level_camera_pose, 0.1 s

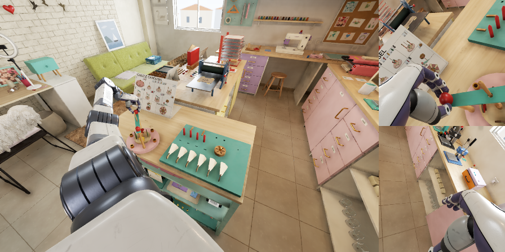R 446 297 104, 0 100 0, 93 0 38, 96, tips 15 -12 123, 21 106 124, 4 106 125, -13 107 122, -28 104 102. L -346 517 720, 0 100 0, -75 0 -66, 17, tips 15 -30 124, 24 -63 125, 6 -62 125, -10 -43 56, -22 -42 51. Head 51 42. Camera 720, 0 67 74, 100 0 0
R611574276500600500593500538096t500500500i500500500m500500500r500500500l500500500 L413629430500600500425500434017t500500500i500500500m500500500r500500500l500500500 E500500

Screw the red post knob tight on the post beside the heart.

L413629430500600500422500437002t501479493i498512496m500509496r500499500
